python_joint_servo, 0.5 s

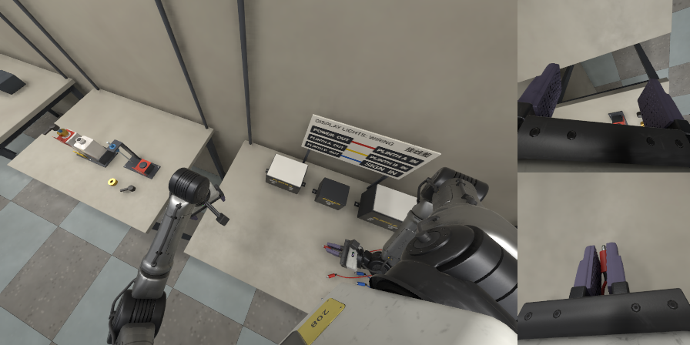R joints 2 62 -109 102 -92 -65 -49, 77 -300 884, 76 42 -50, 49 -87 0, 11. L joints 39 7 -53 100 39 -115 63, 449 -4 1094, 0 0 -100, 0 100 0, 94. Torso joints 572. Base. Camera 209 -37 1699, 35 -26 -90, -60 -80 0
right.servo_j([0.043, 1.083, -1.896, 1.789, -1.607, -1.143, -0.849])
right.gripper.move(0.011)
left.servo_j([0.683, 0.130, -0.929, 1.740, 0.675, -2.008, 1.094])
left.gripper.move(0.094)
torso.move(0.572)
base.move(0.000, 0.000, 0.000)

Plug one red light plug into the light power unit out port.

right.servo_j([-0.036, 1.022, -1.737, 1.859, -1.227, -1.442, -0.825])
right.gripper.move(0.000)
left.servo_j([0.683, 0.130, -0.929, 1.741, 0.675, -2.009, 1.094])
